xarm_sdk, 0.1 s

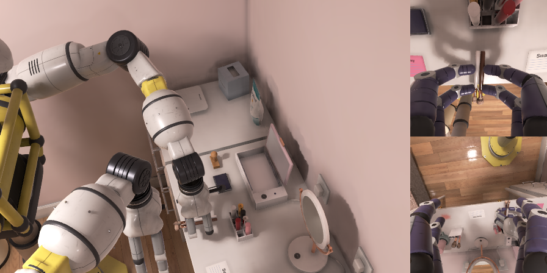R 550 -290 1087, 0 0 -100, -7 100 0, 202, tips 29 -117 235, 29 116 235, -29 116 235, -29 -116 235. L 682 -82 808, 1 0 -100, 12 -99 0, 17, tips 29 23 209, 29 -20 209, -29 -22 210, -29 21 210. Camera 736 -968 2301, 0 66 -75, 99 -9 -7
right.set_servo_cartesian([549.9, -290.3, 1086.7, 180.0, 0.0, -176.2])
right.set_gripper_position(850)
right.move_thumb(29.5, -116.7, 234.6)
right.move_index(29.5, 116.4, 234.7)
right.move_middle(-29.5, 116.4, 234.7)
right.move_ring(-29.5, -116.4, 234.7)
left.set_servo_cartesian([681.8, -81.8, 807.6, -179.9, -0.5, 7.0])
left.set_gripper_position(74)
left.move_thumb(29.5, 23.2, 209.4)
left.move_index(29.5, -19.9, 209.4)
left.move_middle(-29.5, -21.7, 209.9)
left.move_ring(-29.5, 20.9, 210.0)

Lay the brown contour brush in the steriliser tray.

right.set_servo_cartesian([549.6, -290.4, 1086.8, 180.0, 0.0, -176.3])
right.move_thumb(29.5, -116.6, 234.7)
right.move_index(29.5, 116.3, 234.7)
right.move_middle(-29.5, 116.3, 234.7)
right.move_ring(-29.5, -116.3, 234.7)
left.set_servo_cartesian([686.0, -78.3, 845.6, -179.3, -0.9, 1.9])
left.set_gripper_position(11)
left.move_thumb(29.5, 21.4, 208.6)
left.move_index(29.5, -15.9, 207.4)
left.move_middle(-29.5, -16.7, 207.6)
left.move_ring(-29.5, 14.9, 207.5)
